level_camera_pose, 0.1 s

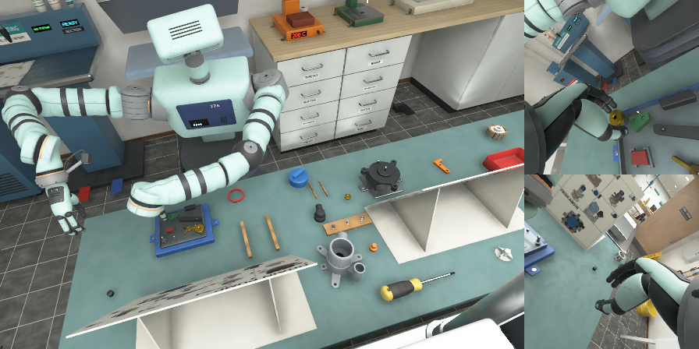R -520 584 400, 0 100 0, 25 0 -97, 35, tips 12 16 105, 18 63 105, 3 63 106. L -364 681 486, 0 100 0, 63 0 -78, 36, tips 13 -15 104, 18 -62 105, 3 -63 105. Base. Camera 738, -6 74 67, 100 8 0
R370646350500600500525500403035t500500500i500500500m500500500 L409670371500600500563500422036t500500500i500500500m500500500 B500500500

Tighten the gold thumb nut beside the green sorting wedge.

L409670371500600500582500442035
